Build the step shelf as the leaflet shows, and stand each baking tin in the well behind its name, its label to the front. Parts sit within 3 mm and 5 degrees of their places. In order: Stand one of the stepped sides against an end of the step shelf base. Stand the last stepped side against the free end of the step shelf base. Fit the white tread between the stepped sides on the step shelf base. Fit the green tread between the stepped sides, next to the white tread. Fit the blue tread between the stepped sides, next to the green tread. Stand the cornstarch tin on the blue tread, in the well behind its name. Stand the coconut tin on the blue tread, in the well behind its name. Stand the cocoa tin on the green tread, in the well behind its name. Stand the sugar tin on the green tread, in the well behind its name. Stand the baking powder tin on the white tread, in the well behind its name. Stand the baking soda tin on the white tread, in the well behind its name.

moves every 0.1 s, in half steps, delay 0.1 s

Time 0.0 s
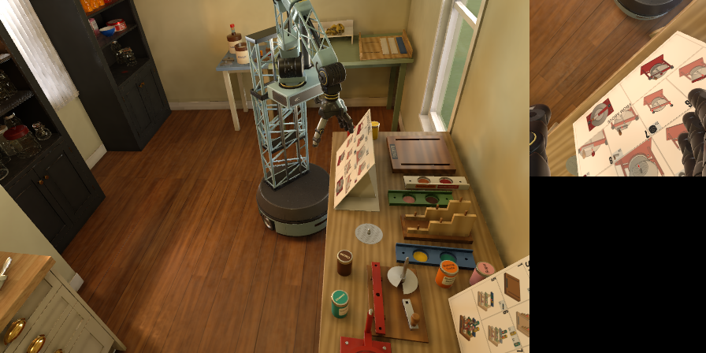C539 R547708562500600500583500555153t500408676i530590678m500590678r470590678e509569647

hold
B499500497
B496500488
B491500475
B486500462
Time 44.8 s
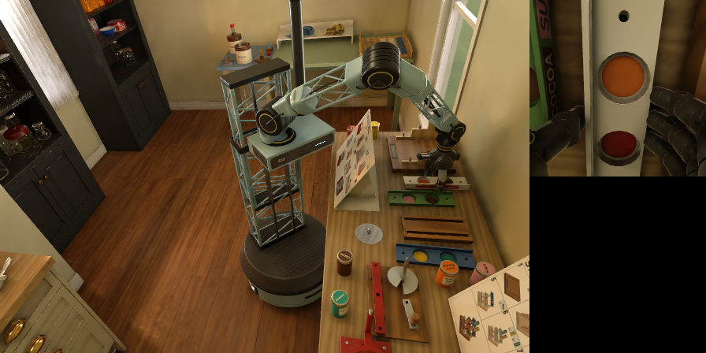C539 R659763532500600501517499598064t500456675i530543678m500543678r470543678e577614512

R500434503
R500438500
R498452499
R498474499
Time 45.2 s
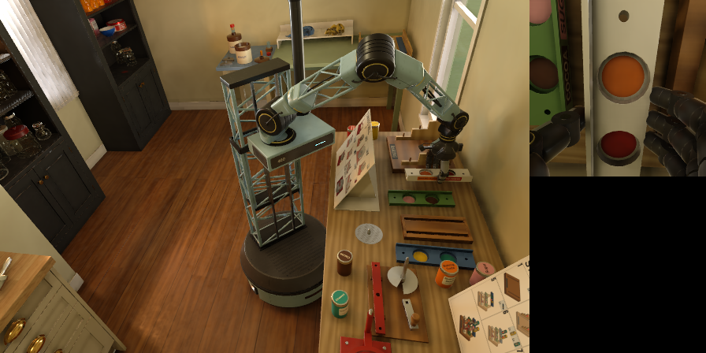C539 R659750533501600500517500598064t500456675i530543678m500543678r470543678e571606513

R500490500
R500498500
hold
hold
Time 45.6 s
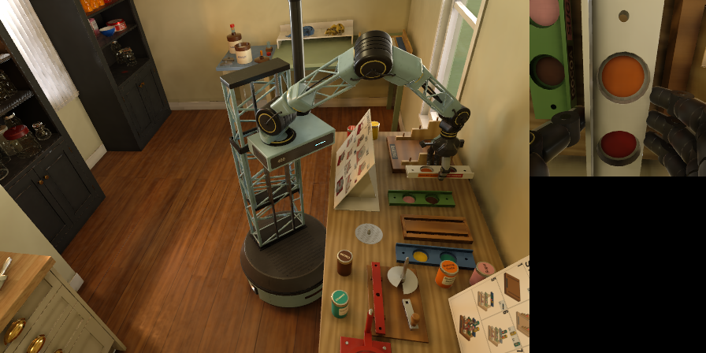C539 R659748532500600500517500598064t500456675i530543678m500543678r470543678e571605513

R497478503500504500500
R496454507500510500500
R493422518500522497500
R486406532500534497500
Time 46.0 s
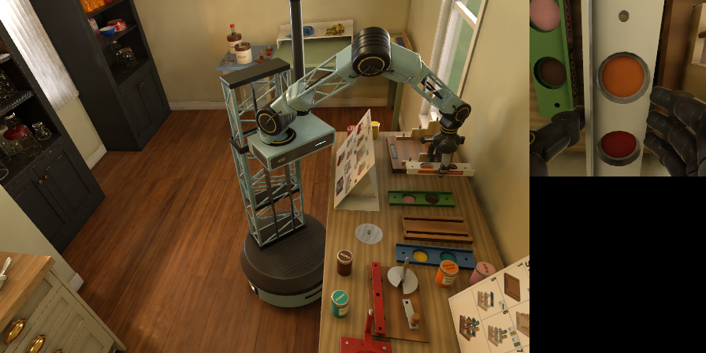C539 R659742533501600500522500598064t500456675i530543678m500543678r470543678e569603514

R478400560500552494500
R469410586501568493500
R465432601502578491500
R465456604504578493500
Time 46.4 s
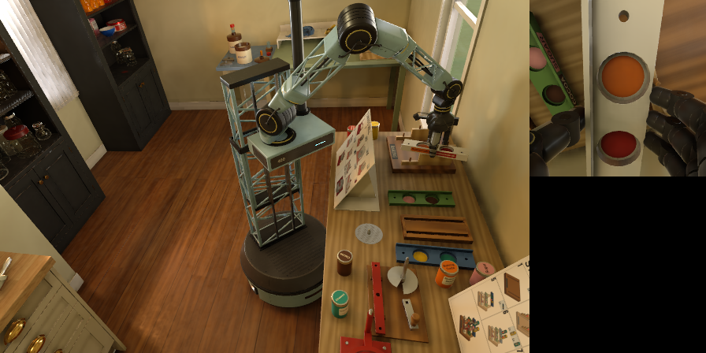C539 R654724547506600499558497581064t500456675i530543678m500543678r470543678e560588526

R466478602505576494500
R471492603505572494500
R471504601506570492500
R470512598506566492500
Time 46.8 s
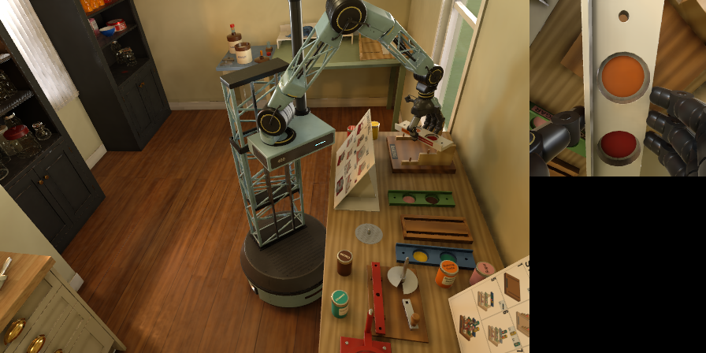C539 R647720570511599498593490535064t500456675i530543678m500543678r470543678e554576549

R471524591506564492500
R474550578506558492500
R477578564508554494500
R484588541505538497500
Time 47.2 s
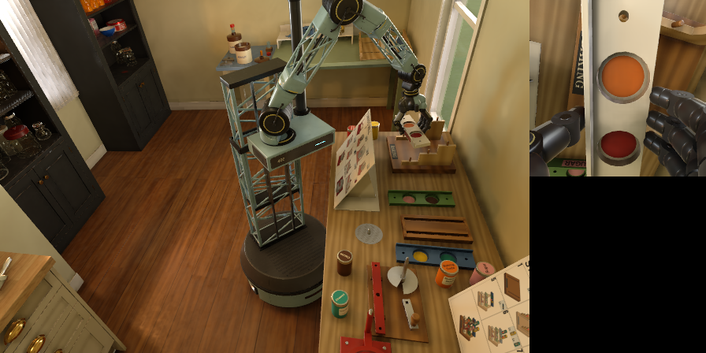C539 R642727584515599497599485497064t500456675i530543678m500543678r470543678e555575561

R492580522503520497500
R496560507501508498500e537528518
R499540502e526520506
R498520499e513510500
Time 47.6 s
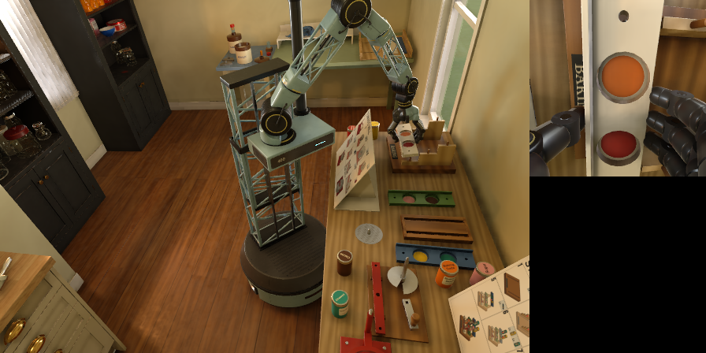C539 R641743589515599497597484482064t500456675i530543678m500543678r470543678e564581569

Re504504501
hold
hold
R500498500
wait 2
R503504500
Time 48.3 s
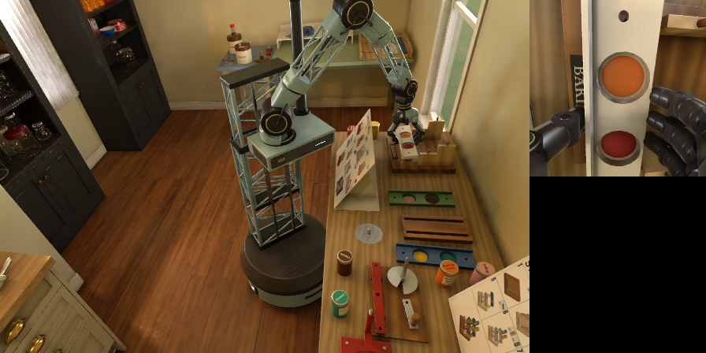C539 R641744589516599497597484483064t500456675i530543678m500543678r470543678e565583569

R506512500
R506514500
R504510498
R503506500500500497500
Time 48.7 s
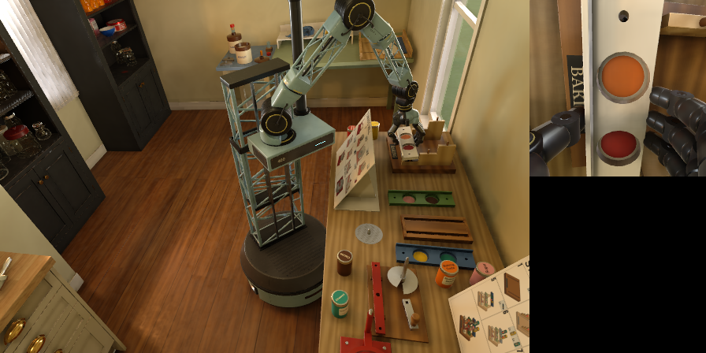C539 R642747589516599497597484483064t500456675i530543678m500543678r470543678e567584570

R504504501
R504504501500500500500
R506504500500500503500
R506504500502500510500
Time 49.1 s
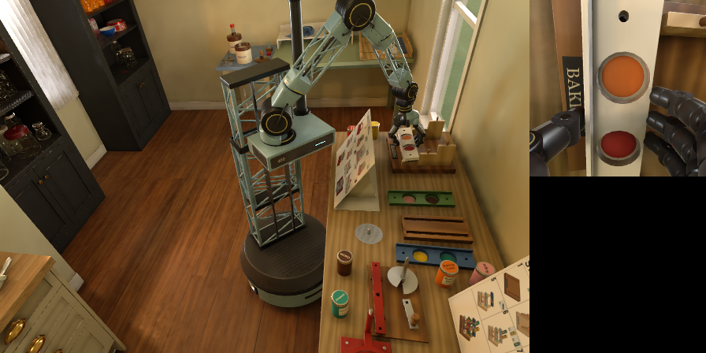C539 R643747589516599497597483483064t500456675i530543678m500543678r470543678e568585570

R507502501503500515500
R508504499503500518500
R505506497505500519500
R504504498504500514500
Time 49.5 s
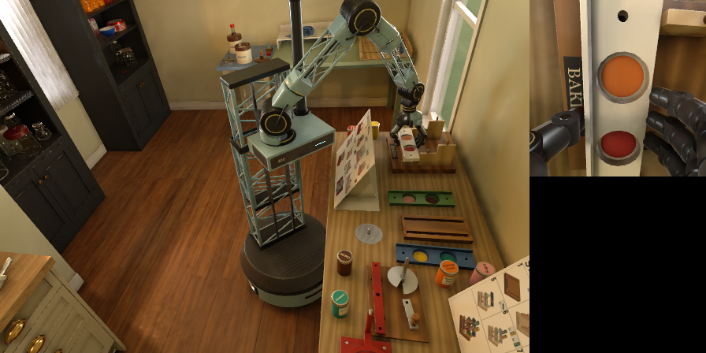C539 R644748589507600498598492483064t500455675i530543678m500543678r470543678e572588565

hold
hold
hold
hold
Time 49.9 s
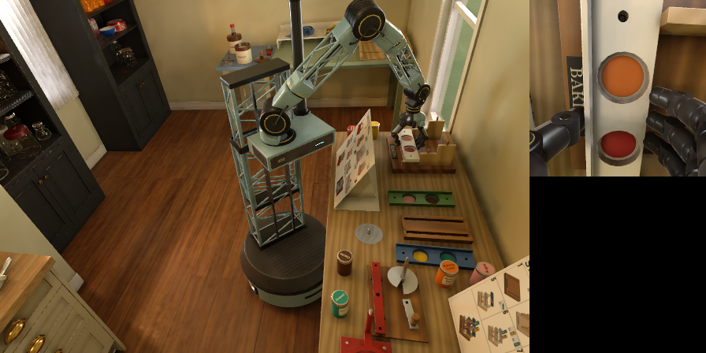C539 R644749589501600500599499483064t500455675i530543678m500543678r470543678e575591562

R497506500
R497512500
R497516500
R497514500
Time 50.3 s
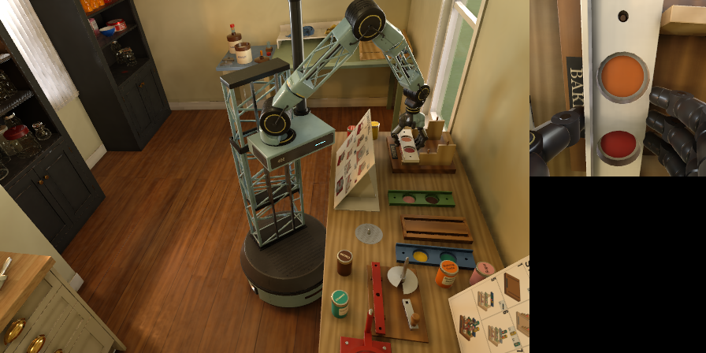C539 R644751589501600500599499483064t500455675i530543678m500543678r470543678e575592562

R497512500
R498508499
R500506500
hold
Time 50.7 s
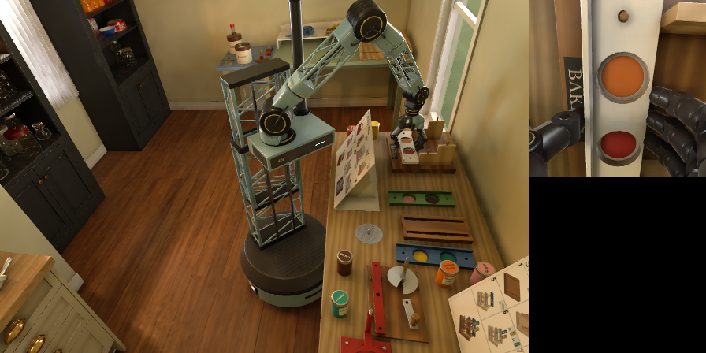C539 R644752589501600500599499483064t500455675i530543678m500543678r470543678e576593563

hold
Rt500513498i500493499m500493499r500493499
Rt500501500i500499500m500499500r500499500
R500504500t500499500i500501500m500501500r500501500
hold
R500502500t500499500i500501500m500501500r500501500
Ri500501500m500501500r500502500
Rt500496500i500505500m500505500r500505500
R498498499t500491500i500508500m500508500r500508500
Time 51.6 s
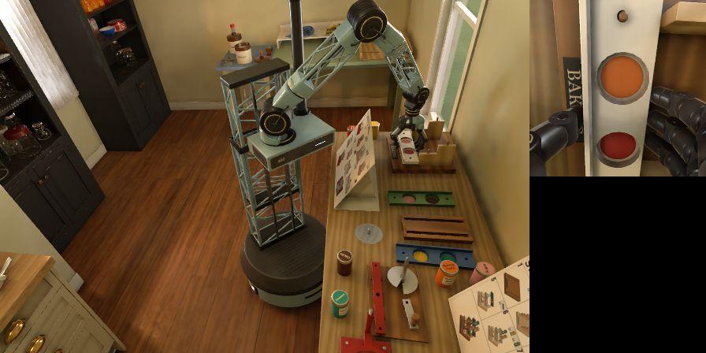C539 R644753589501600500599499483069t500452676i530544678m500544678r470545678e576593562

Rt500489500i500509500m500509500r500509500
R500496500t500493500i500507500
R500488500
R500474497499502502500
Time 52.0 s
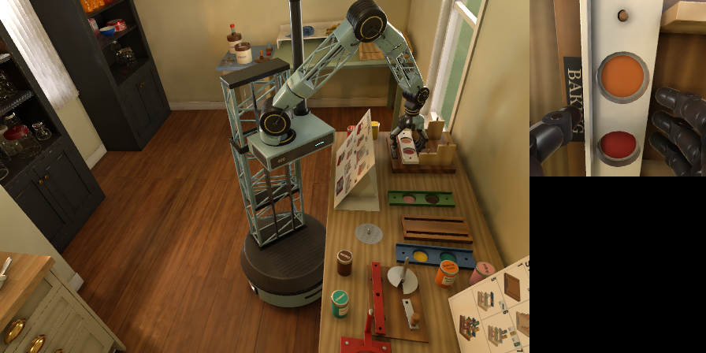C539 R644752589501600500599499483087t500443676i530553678m500553678r470554678e576592562

R498446493499506502500
R497422485500512500500
R497402461500528500500
R494402430500544500500
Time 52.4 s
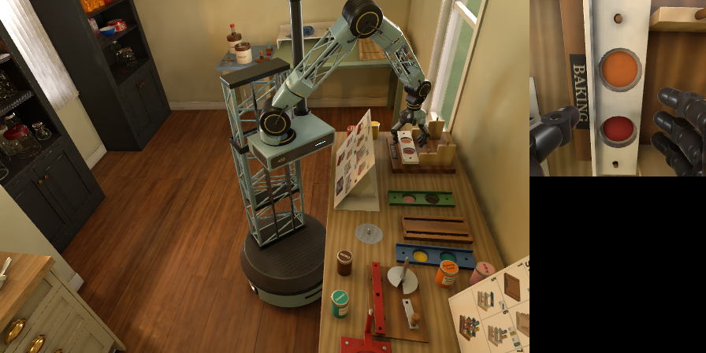C539 R644741586501600499597499477087t500443676i530554678m500554678r470554678e567584561

R489426397502558501500
R485462375502568501500
R482496362500574503500
R485514362500576503500
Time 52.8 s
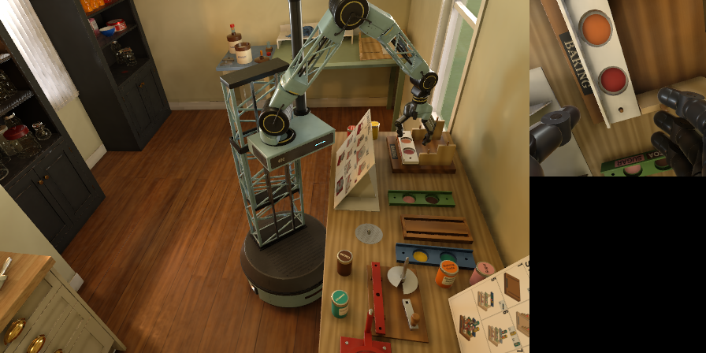C539 R641728565501600500579499439088t500443676i530554678m500554678r470554678e558578555

R485522365500576500500
R486524363500576500500e506510461
R485524362499574502500e509514458
R486526358499572502500
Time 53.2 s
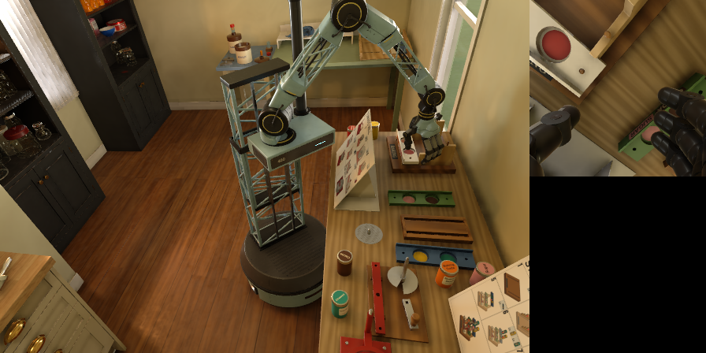C539 R638732541500600500543500410088t500443676i530554678m500554678r470554678e558579550

R488538365497568500500
R489550379498562499500
R491562417498546499500
R492566457498528499500
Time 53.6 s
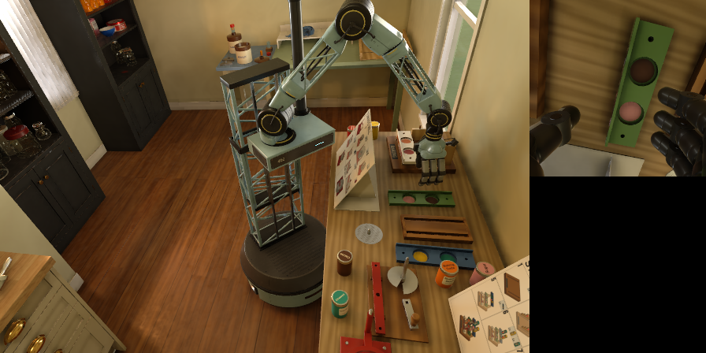C539 R635739514499600500495500400088t500443676i530554678m500554678r470554678e563584541

R495554488
R496536499
R497516500
R499506502500500500500
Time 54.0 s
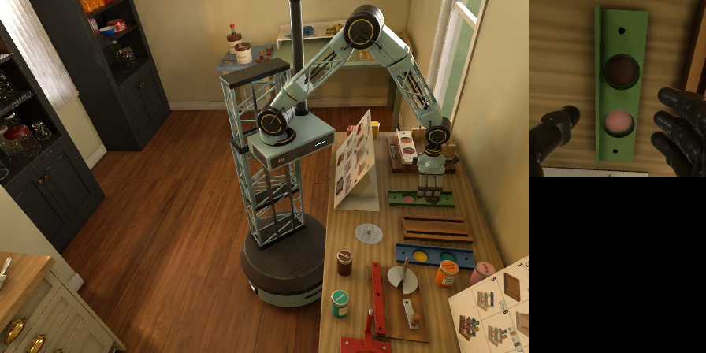C539 R634750508500600500483500401088t500443676i530554678m500554678r470554678e569591537

hold
hold
hold
R499510502
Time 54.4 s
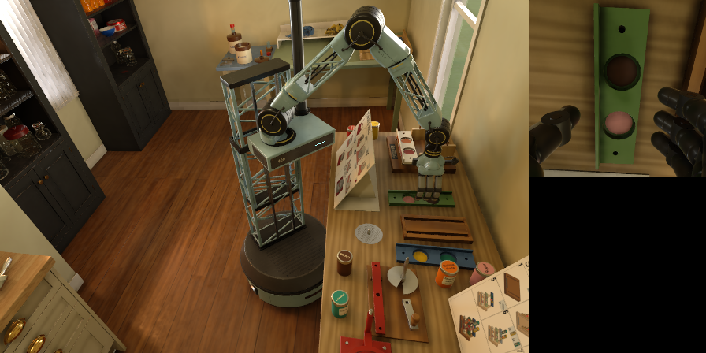C539 R634751509500600500483500402088t500443676i530554678m500554678r470554678e569591537

R497522503
R497538503
R499546502
R498548499
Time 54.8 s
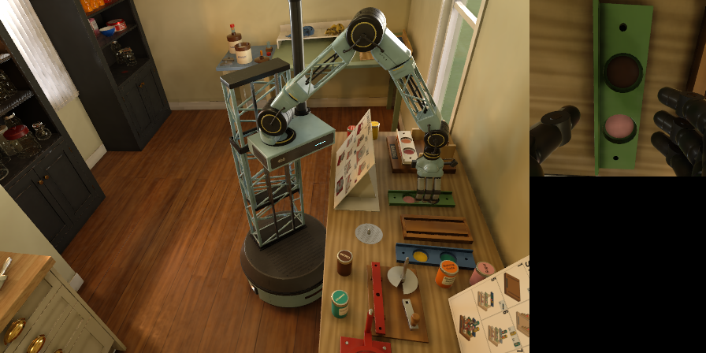C539 R634756509500600500483500402088t500443676i530554678m500554678r470554678e572594536

R498540499
R497530500
R499520502
hold
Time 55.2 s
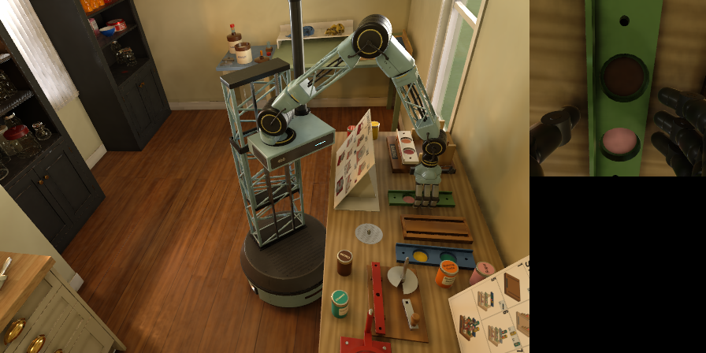C539 R634763509499600500483500402088t500443676i530554678m500554678r470554678e575598535

R500504500
hold
hold
hold
Rt500504500i500496500m500496500r500496500
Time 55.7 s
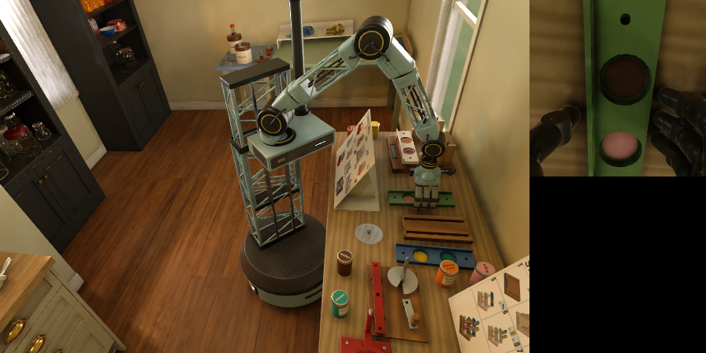C539 R634765509500600500483500402088t500443676i530554678m500554678r470554678e576599535

R497502500t500508500i500493500m500493500r500493500
Rt500511500i500490500m500490500r500489500
Rt500512500i500488500m500488500r500488500
Rt500512500i500488500m500488500r500488500
Rt500500501i500501500m500500501r500501500
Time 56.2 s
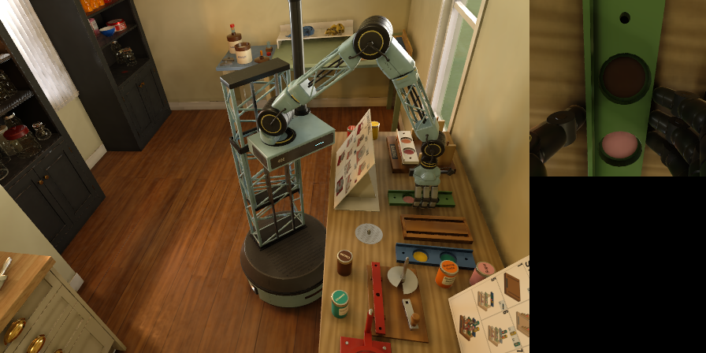C539 R633765509500600500483500402068t500453676i530545678m500544678r470544678e576599535

Rt500508499i500499500m500498500r500498500
R500502500t500518496i500494499m500493499r500493499
Rt500525494i500488498m500489498r500488498
Rm500488498r500488498
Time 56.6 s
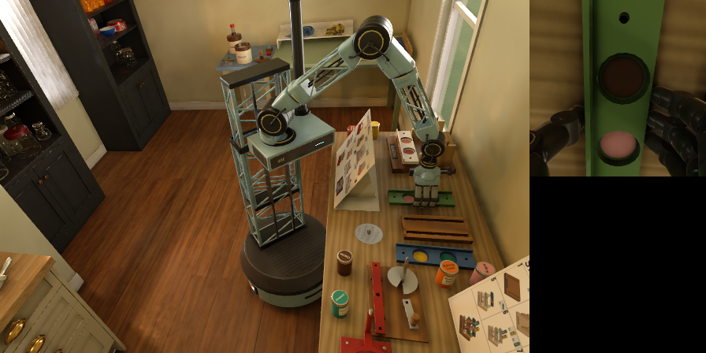C539 R633765509500600500483500402065t500456676i530544678m500544678r470544678e576599535

Rt500525494i500485498m500485498r500484498
R500500500
R500496500i500486498
R499488502r500485498
R497472500
R498458499
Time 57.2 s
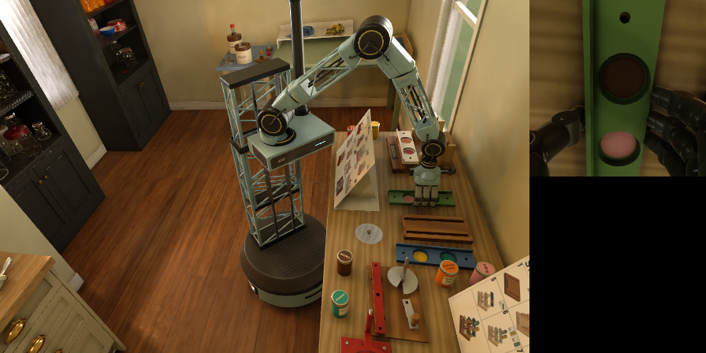C539 R633764509500600500483500402064t500456675i530544678m500543678r470543678e575597535

R500442497
R501434498
R501436498
R503450500
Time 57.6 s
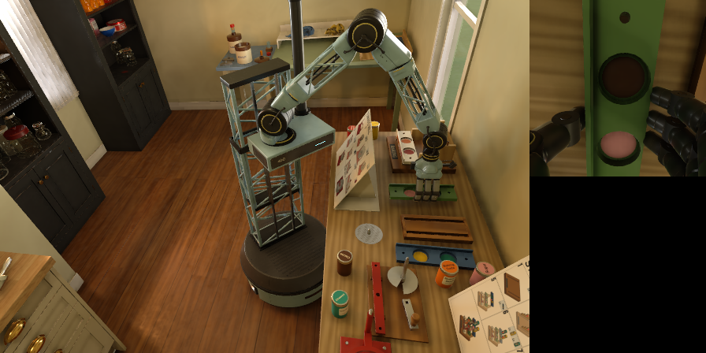C539 R633754509500600500483500402064t500456675i530544678m500543678r470543678e570592537

R501472498
hold
hold
hold
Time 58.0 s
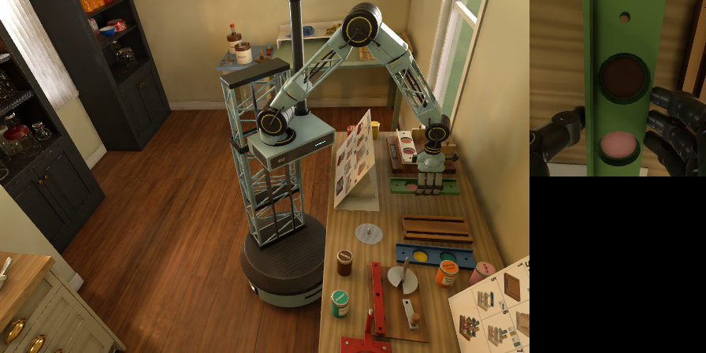C539 R634747509500600500483500402064t500456675i530544678m500543678r470543678e567589538

R499480502500496500500
R500456506500492500500
R504426514498484499500
R508408528500476497500
R519400552498462496500
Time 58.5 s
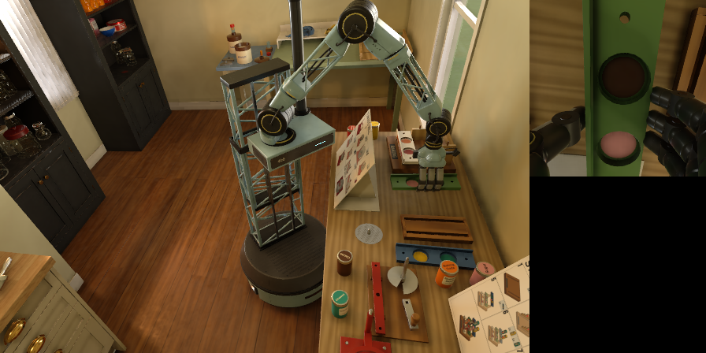C539 R634737510500600499491499400064t500456675i530544678m500543678r470543678e560582542

R524404577498448496500
R532428605497438495500
R536452622497432495500
R537478630494428495500
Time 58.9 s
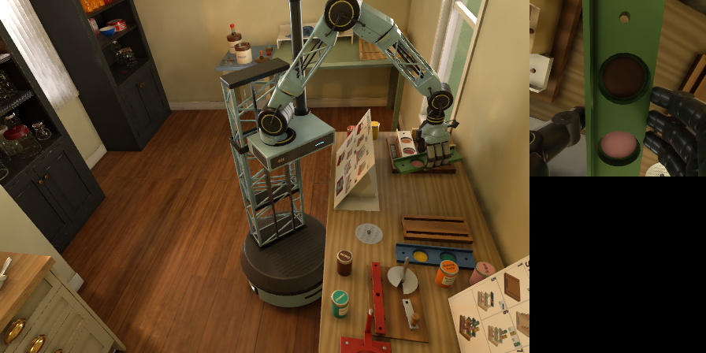C539 R639721524504600498522498402064t500456675i530544678m500543678r470543678e552576547

R537490630494426495500
R539502631494426495500
R541506631492428494500
R543512630492430494500
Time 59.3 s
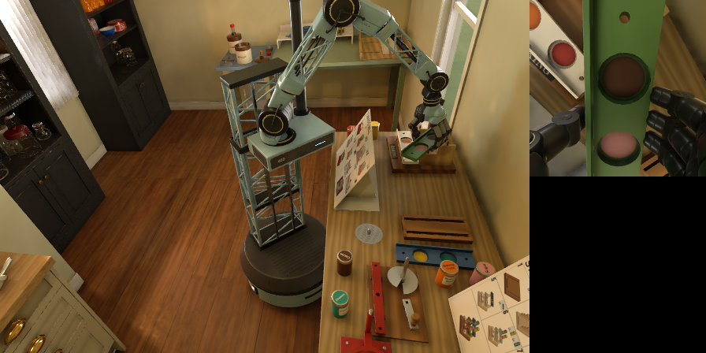C539 R648719553509600497572491431064t500456675i530544678m500543678r470543678e554575556

R541514628492432494500
R538518620491436495500
R529524608491444495500
R514544574495462496500
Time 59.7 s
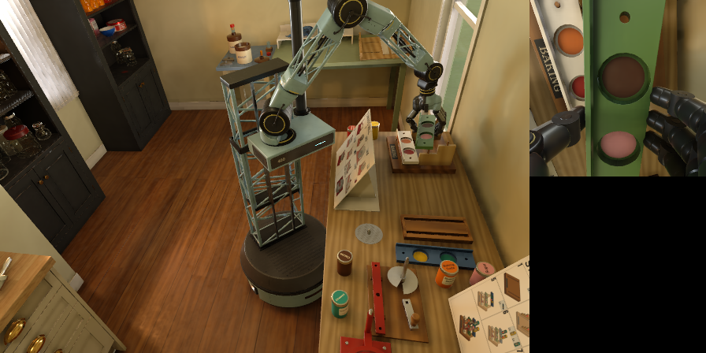C539 R656721576514599496593485467064t500456675i530544678m500543678r470543678e559579561

R504558532500482497500
R499552504
R498534499
hold
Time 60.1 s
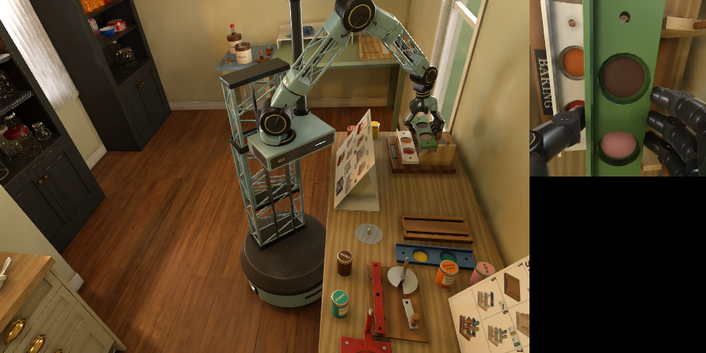C539 R658732586516599496597484484064t500456675i530544678m500543678r470543678e566584564

R498502499
hold
R500500500
hold
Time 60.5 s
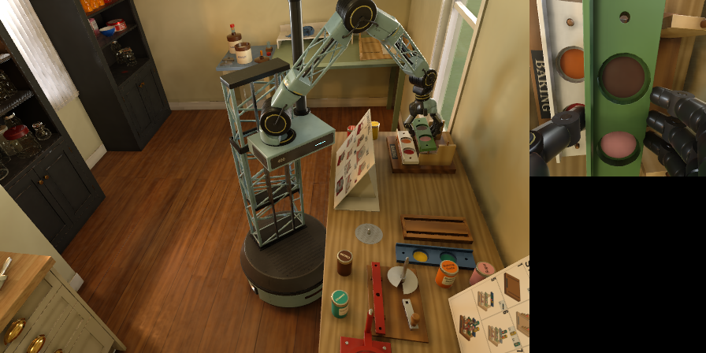C539 R658733586516599497597483484064t500456675i530544678m500543678r470543678e567584564

R500500500
R503500500498500499500
R506504502
R509508502
R506510500
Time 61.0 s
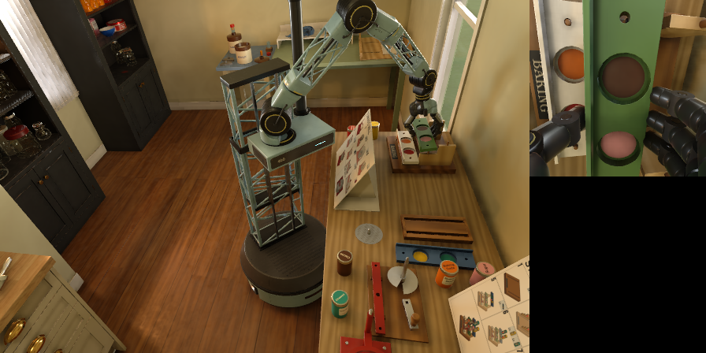C539 R659734586517599496597483484064t500456675i530544678m500543678r470543678e568585565

R504510498
R503506500
R506504500
R507504498
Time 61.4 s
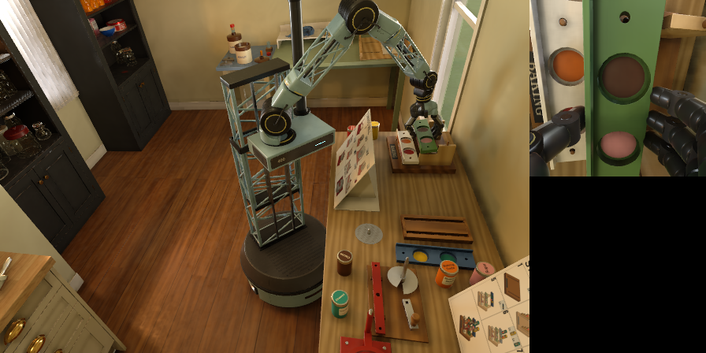C539 R660736586517598496597483484064t500456675i530544678m500543678r470543678e570587565

R507504498500500503500
R506500500502500507500
R508500499503500513500
R510502498503500518500e528528469
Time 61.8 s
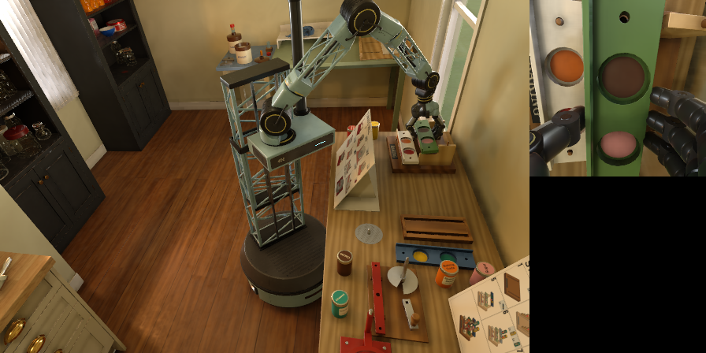C539 R661737586515599497598485484064t500456675i530543678m500543678r470543678e571588564

R507506498503500521500e533532470
R505506497503500515500
hold
R502498501502500501500
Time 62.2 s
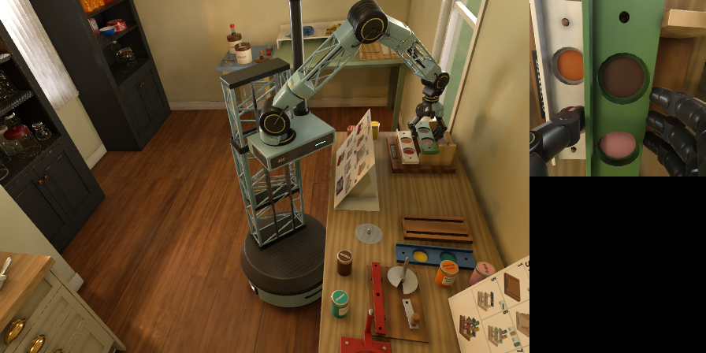C539 R662738586501600499599498484064t500455675i530543678m500543678r470543678e577594559

hold
hold
R500504500
R498512499
